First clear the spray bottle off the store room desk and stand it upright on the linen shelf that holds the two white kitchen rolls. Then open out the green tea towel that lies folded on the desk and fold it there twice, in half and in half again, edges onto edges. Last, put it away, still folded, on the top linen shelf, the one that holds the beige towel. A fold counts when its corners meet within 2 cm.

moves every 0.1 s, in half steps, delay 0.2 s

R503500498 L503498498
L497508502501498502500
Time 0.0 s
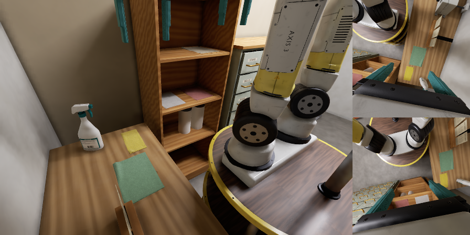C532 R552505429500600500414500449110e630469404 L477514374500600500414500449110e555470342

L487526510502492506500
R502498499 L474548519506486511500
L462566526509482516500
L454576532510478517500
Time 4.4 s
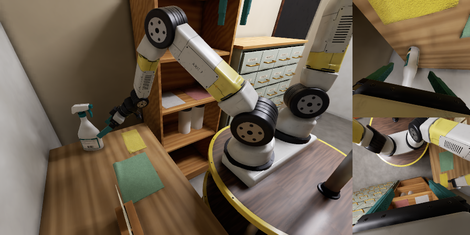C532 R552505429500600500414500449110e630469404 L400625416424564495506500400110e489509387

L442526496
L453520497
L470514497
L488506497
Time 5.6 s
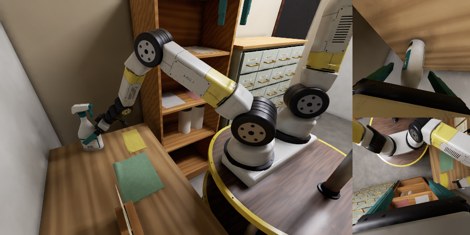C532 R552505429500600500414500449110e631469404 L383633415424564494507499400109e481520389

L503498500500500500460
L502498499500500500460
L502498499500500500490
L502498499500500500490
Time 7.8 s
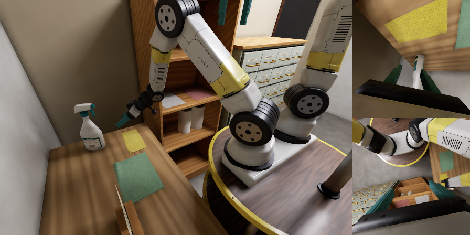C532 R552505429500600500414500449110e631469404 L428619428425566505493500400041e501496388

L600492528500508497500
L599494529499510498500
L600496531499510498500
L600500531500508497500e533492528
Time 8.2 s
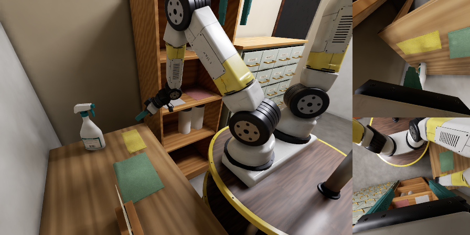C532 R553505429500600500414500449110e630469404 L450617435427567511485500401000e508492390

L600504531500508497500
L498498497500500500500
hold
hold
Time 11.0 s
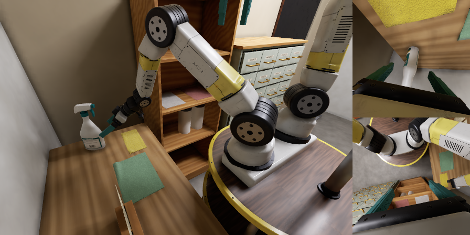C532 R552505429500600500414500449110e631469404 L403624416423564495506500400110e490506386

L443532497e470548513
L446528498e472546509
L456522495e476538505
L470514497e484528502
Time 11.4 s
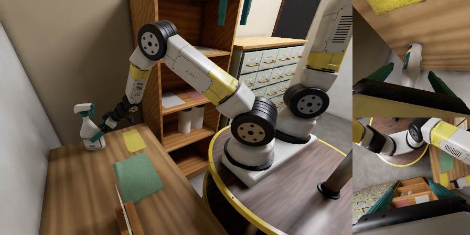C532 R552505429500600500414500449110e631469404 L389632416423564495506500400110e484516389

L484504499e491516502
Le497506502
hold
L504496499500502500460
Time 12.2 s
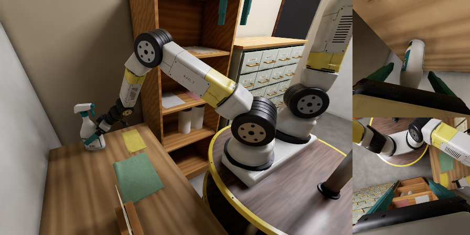C532 R552505429500600500414500449110e631469404 L385634416424564496505500400088e481520388

L502496499501500502460
L503498498500500500460
L504498499500500500460
hold
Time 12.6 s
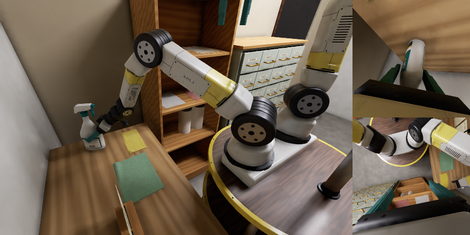C532 R552505429500600500414500449110e631469404 L385634416423564496505500400070e481520388

L502496499500500500460
L502496499500500500490
L502496499500500500490
L502496499500500500490
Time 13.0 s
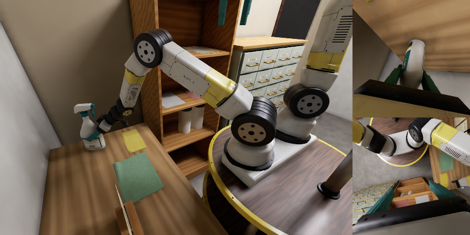C532 R552505429500600500414500449110e631469404 L385634416423564496505500400056e481520388

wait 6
L502486499
L504472499
L503458500
L504456502
L506456501
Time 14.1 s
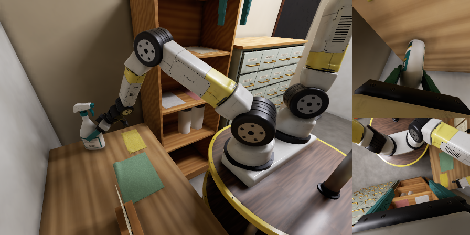C532 R552505429500600500414500449110e631469404 L385631416424565496505500400056e483517388

L506464501
L504478499
hold
hold
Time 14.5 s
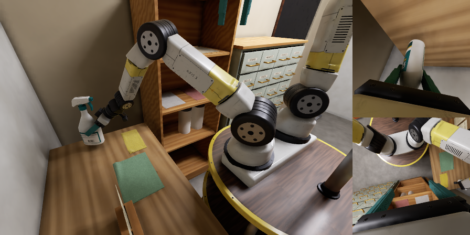C532 R552505429500600500414500449110e631469404 L385624416424565496505500400056e485513387

hold
L522490506
L545488514498502501500
L572486524500506500500
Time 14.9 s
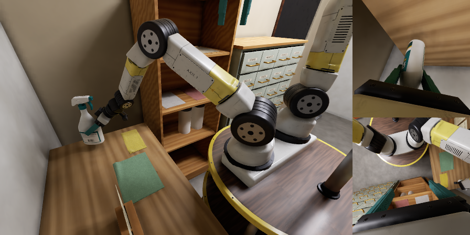C532 R552505429500600500414500449110e631469404 L386624416424564496505500400056e486512387

L589486526500508500500
L597488528500508500500e532468509
L599490529499508498500e534470512
L603490528499508498500e533472511
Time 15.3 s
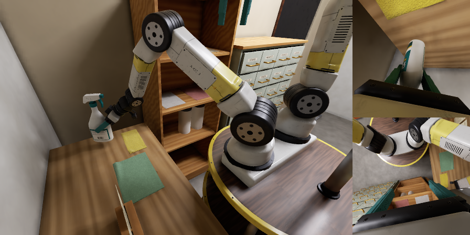C532 R552505429500600500414500449110e631469404 L402623421424564500500500400056e492505387

L605490527500508497500e532474509
L604488530500508497500e533476511
L601486532499508498500e533478515
L602486534499510498500e535480517
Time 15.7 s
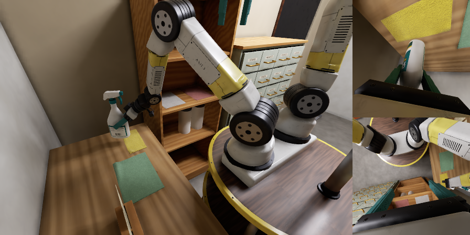C532 R552505429500600500414500449110e631469404 L424621428425566505494500400056e499498389

L603488531499510498500e533482518
L603488531499508498500e534484519
L601490530499508498500e533488521
L601490532500508497500e532490523
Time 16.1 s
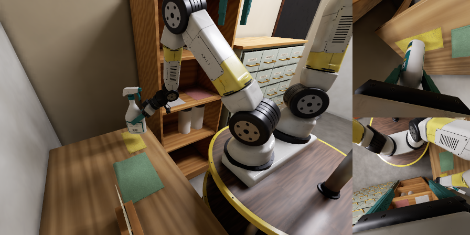C532 R552505429500600500414500449110e631469404 L446619435426567509487499401056e507494392

L599492534500508497500e532492526
L599504534500508500500e526504538
L597520533500508500500e519520553
L588540532500508500500e513536568
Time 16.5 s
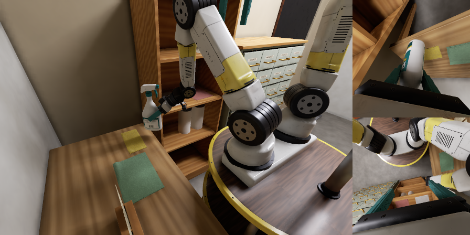C532 R553505429500600500414500449110e631469404 L468618442428568514481500402056e514492398

L579554529500508500500e508552578
L567568530501506502500
L556578528501504502500
L550582530500504503500
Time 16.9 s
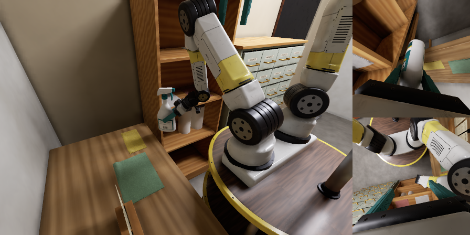C532 R553505429500600500414500449110e631469404 L487629450429568518475500403056e516503414

L548582532501504502500
L547582527501504502500
L547582527501504502500e504602559
L547582527500504503500e496610548
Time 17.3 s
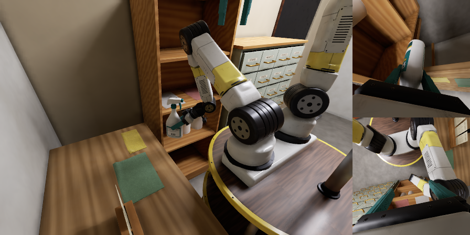C532 R553505429500600500414500449110e631469404 L497649457428567520473500404056e518523431

L546582528501504502500e500610540
L546582528501504502500e509606536
L546580526501504502500e521600532
L548578524501504502500e533592528
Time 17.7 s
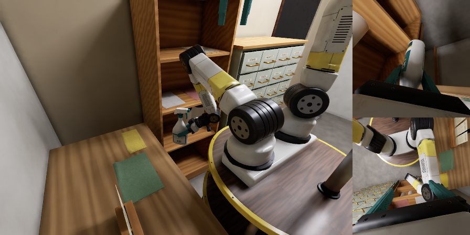C532 R553505429500600500414500449110e631469404 L507668463427565522470499405056e519548441

L547572523501504502500
L535550517501504502500
L521530512
L511510504
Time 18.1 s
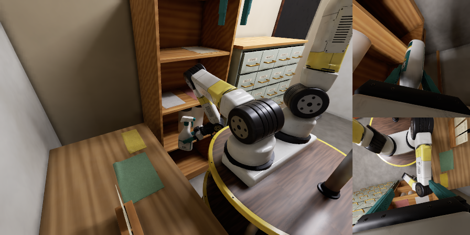C532 R553505429500600500414500449110e631469404 L517686469427564524468499405056e526566446

L504500499
hold
L500494500501500502500
L498494501
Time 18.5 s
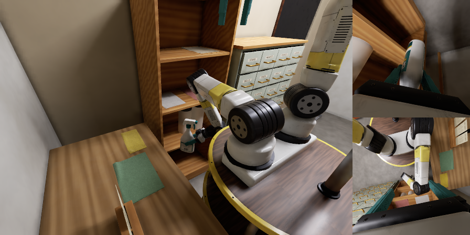C532 R553505429500600500414500449110e631469404 L519689470427564525467499406056e528568447

L493494510
L481496524
L464496542
L452496556
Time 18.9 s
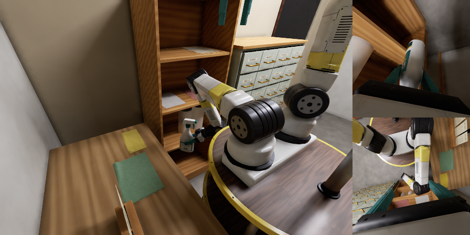C532 R553505429500600500414500449110e631469404 L516689473427564525467499406056e527567447

L446494562
L443494564
L443496567
L444498566
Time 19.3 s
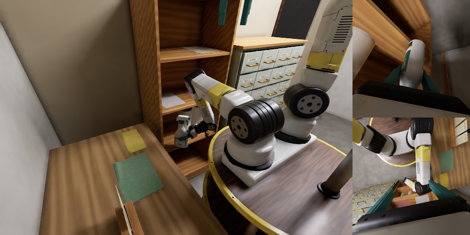C532 R553505429500600500414500449110e631469404 L504689487427564524467499405056e523567445

L448502564
L452506560
L470514540
L490518517
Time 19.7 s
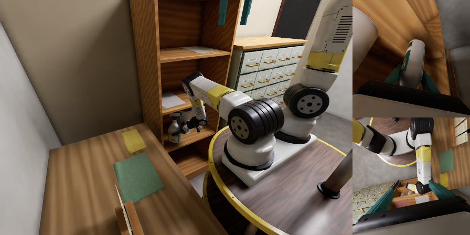C532 R553505429500600500414500449110e631469404 L492691501427564524468499405056e522572444

L501510504
hold
hold
hold
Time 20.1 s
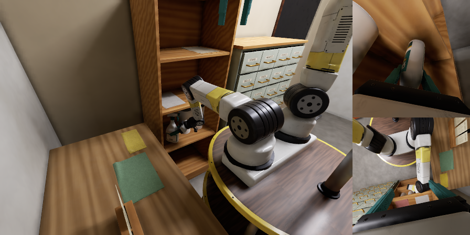C532 R553505429500600500414500449110e631469404 L491694504427564525467499406056e522575444

L502496499
L502502499
L503506500
L503506500
L503504498
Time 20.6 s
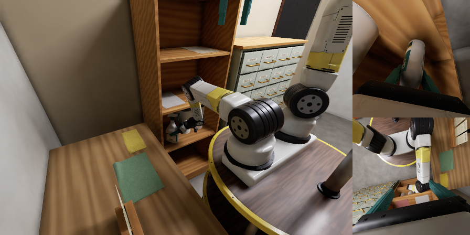C532 R553505429500600500414500449110e631469404 L491696504427564525467499406056e523577444

L502504499
L502494499
hold
hold
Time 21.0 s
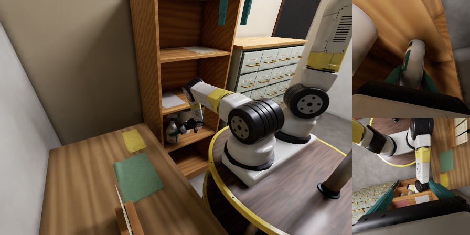C532 R553505429500600500414500449110e631469404 L491697504427564525467499406056e523578445

hold
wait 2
L499498498500500500539
hold
hold
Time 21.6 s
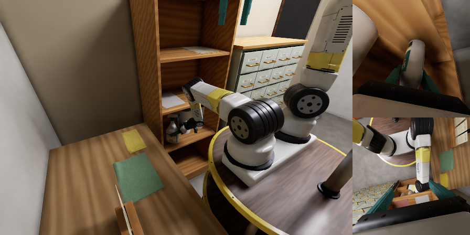C532 R553505429500600500414500449110e631469404 L491697504427564525467499406056e523578444

hold
hold
hold
hold
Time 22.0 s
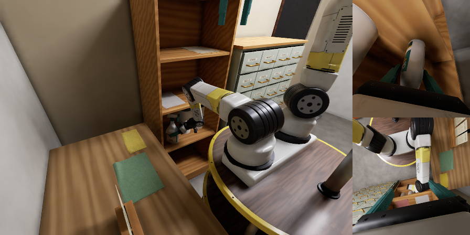C532 R553505429500600500414500449110e631469404 L490696504427564525467499406090e523577444

hold
L505498496
L519494489
L538486477
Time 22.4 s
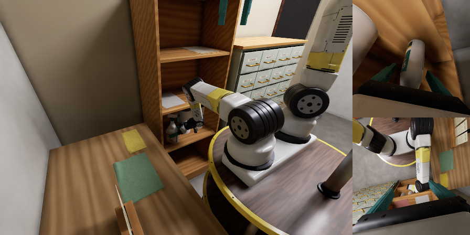C532 R553505429500600500414500449110e631469404 L491697504427564525467499406095e523577444

L560480463
L576476454
L582470449
L577466446
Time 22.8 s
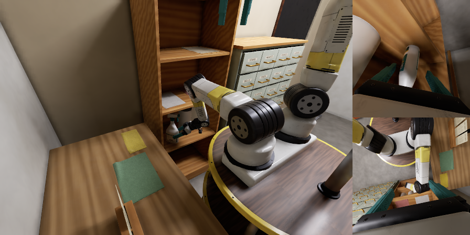C532 R553505429500600500414500449110e631469404 L503693497428564525467500406095e527571446

L560454440498500497500
L538442434497500492500e480436490
L504432435494500489500
L475426439492502486500
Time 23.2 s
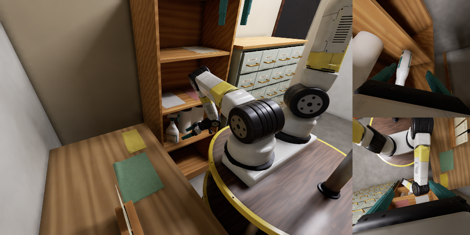C532 R553505429500600500414500449110e631469404 L517683484430566525466500406095e528560447

L463426443494502485500
L461426444494502485500
L460426443494502485500
L458428444493502483500
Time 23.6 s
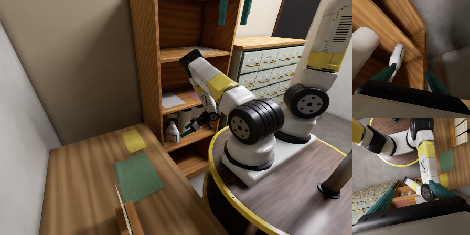C532 R553505429500600500414500449110e631469404 L510667471438575524464500407095e514538436

L458426444493502483500
L460424445494504485500
L461424444492504486500
L460428443491504484500
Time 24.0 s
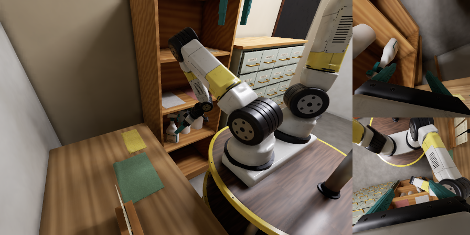C532 R553505429500600500414500449110e631469404 L501650459448583522461500408095e505516417

L458438436491506482500
L452448431490510483460
L445460426488516484460
L443474426487520482460
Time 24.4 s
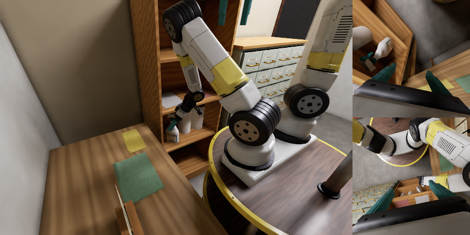C532 R553505429500600500414500449110e631469404 L492636445460590518456499410095e504497394

L444488427487524482460
L443496433487526485460
L445502436487526485469e469506441
L450506435487526485500e450520425
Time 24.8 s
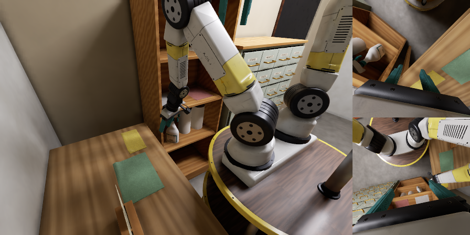C532 R553505429500600500414500449110e630469404 L479633429475596515441497420055e504490379

L447508428487526485500
L441510424487528485500
L443508426487530485500
L445506429487530485500
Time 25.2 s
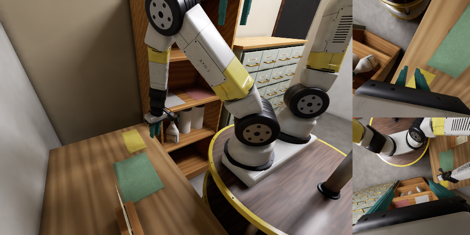C532 R552505429500600500414500449110e631469404 L466635414488599508426497433024e493495361

L454504442488524487500
L470502460491516492500
L485500479495510496500
L494498492
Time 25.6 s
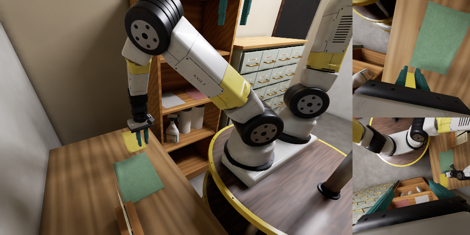C532 R552505429500600500414500449110e631469404 L456636401499600501415500448024e486503349

L500498497
hold
hold
L502506499
L500518500
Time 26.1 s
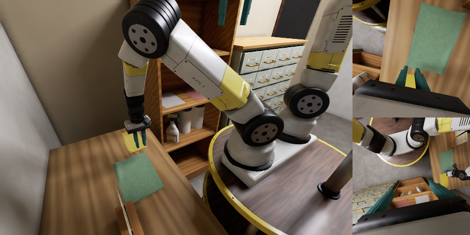C532 R552505429500600500414500449110e631469404 L455636400500600500414500449024e486503349

L499530498
L499536498
L499538498
L500538497
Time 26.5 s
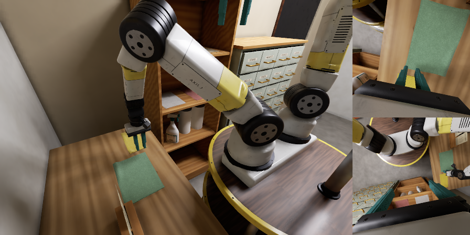C532 R552505429500600500414500449110e631469404 L454643400500600500414500449024e483507351

L499534498e482526509
L499528498498500501500e483524507
L500520497
hold
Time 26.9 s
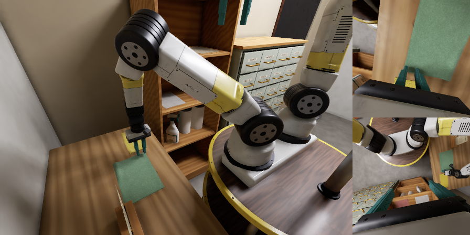C532 R552505429500600500414500449110e631469404 L453651400500600500414500449024e479512353

hold
hold
L503500500
L503504500
L502508503
